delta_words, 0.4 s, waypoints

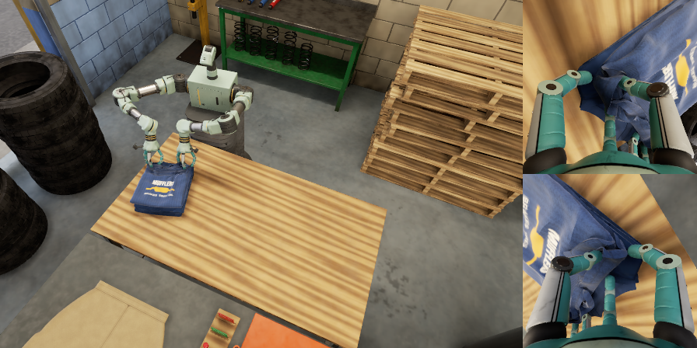R -590 1518 1211, -3 87 -49, 4 49 87, 48, tips 0 -21 147, 33 19 147, -32 19 147. L -393 1516 1202, -2 87 -50, -4 -50 -87, 49, tips 0 21 147, 33 -19 146, -33 -19 147. Base. Camera 1604, 3 80 60, 100 -4 0

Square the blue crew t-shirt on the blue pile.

R right 1 away 20 tipaway 7 tipright 1 close 1t500501500i500500499m500500500 L right 1 away 18 tipaway 7 tipright 1t500500500i500500500m500500500 B500500500
